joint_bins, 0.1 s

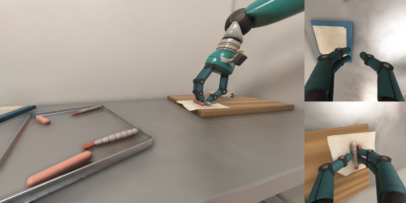R joints 128 96 -109 106 122 -62 -55, 491 -306 892, 6 36 -93, 16 92 36, 14, tips 0 -16 145, 12 15 146, -12 15 146. L joints 112 93 -76 114 96 -81 47, 507 311 935, 21 0 -98, -98 1 -21, 21, tips 0 20 145, 12 -19 147, -12 -18 147. Torso joints 383. Base. Head -18 12. Camera 184 -29 960, 93 -30 -21, -31 -95 0

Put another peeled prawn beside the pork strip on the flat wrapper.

131 126 128 128 126 124 132 33 128 128 128 128 128 128 128 128 128 128 128 128 128 128 128 128 42 128 128 128 128 128 128 128 128 128 128 128 128 128 128 128
